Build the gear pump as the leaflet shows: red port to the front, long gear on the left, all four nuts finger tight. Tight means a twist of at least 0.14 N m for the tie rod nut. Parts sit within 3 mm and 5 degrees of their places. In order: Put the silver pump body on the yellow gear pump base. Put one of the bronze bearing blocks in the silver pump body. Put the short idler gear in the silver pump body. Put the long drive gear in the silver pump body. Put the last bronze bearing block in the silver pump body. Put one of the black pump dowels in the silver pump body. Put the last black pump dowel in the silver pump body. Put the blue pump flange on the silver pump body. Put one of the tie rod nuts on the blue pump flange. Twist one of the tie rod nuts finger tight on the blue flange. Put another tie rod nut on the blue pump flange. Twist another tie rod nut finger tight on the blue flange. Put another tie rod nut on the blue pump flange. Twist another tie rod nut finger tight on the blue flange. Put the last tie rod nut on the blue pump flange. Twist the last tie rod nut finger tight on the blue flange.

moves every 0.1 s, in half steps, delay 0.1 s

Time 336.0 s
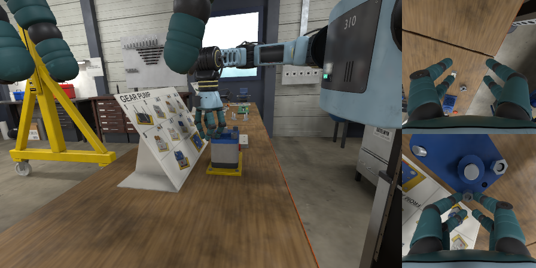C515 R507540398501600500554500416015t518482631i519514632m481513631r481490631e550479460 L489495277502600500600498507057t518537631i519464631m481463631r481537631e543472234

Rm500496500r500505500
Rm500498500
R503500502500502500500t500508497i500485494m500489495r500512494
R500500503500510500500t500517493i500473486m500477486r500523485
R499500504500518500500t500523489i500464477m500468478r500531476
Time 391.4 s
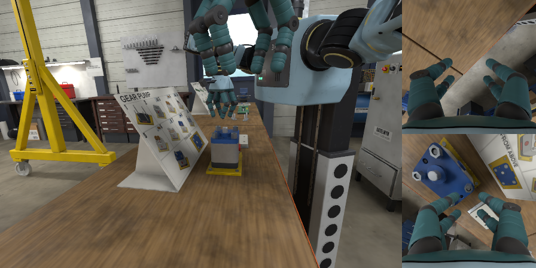C515 R518528424499600500440500580032t518476631i519524631m481524631r481477631e496458496 L515495314502600501588498547057t518537631i519464631m481463631r481537631e581472297

R486456557t500466500i500534500m500535500r500465500
R478440579t500468500i500529501m500530501r500470501
R472428592t500479499i500522500m500524499r500477500
R470424595i500514499r500486499
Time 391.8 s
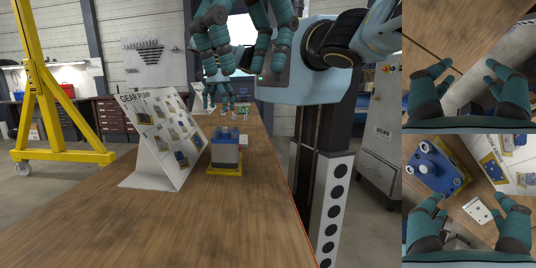C515 R515521433499600499440500580100t518440632i519556632m481556633r481444632e500457507 L514495314502600501588498547057t518537631i519464631m481463631r481537631e581472297

R472428592r500493499
R477434583
R483450565
R488464546e533502535
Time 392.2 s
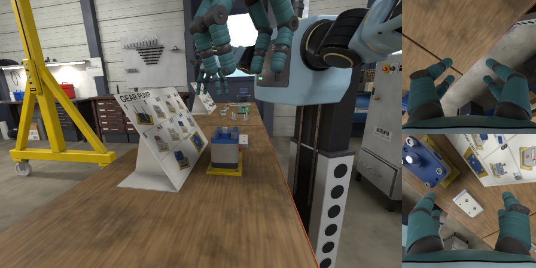C515 R510509448499600498440501580111t518434631i519566631m481566631r481434631e510460524 L515495314502600501588498547057t518537631i519464631m481463631r481537631e581472297

R492480527
hold
hold
hold
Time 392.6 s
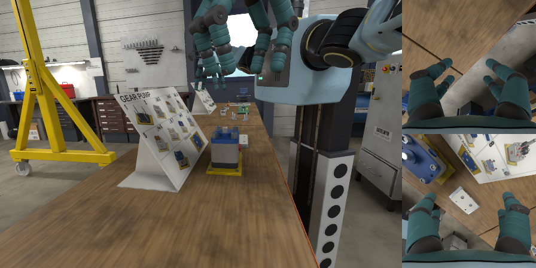C515 R509506453499600499440500580111t518434631i519566631m481566631r481434631e515460529 L515495314502600501588498547057t518537631i519464631m481463631r481537631e581472297

hold
hold
hold
hold
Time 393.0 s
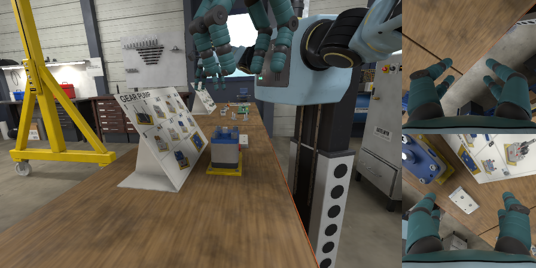C515 R509505453499600500440500580111t518434631i519566631m481566631r481434631e515460529 L514495314502600501588498547057t518537631i519464631m481463631r481537631e581472297

hold
hold
hold
hold
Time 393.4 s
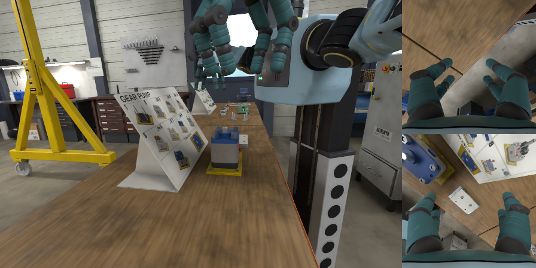C515 R509505453499600500440500580111t518434631i519566631m481566631r481434631e515460529 L514495314502600501588498547057t518537631i519464631m481463631r481537631e581472297

done
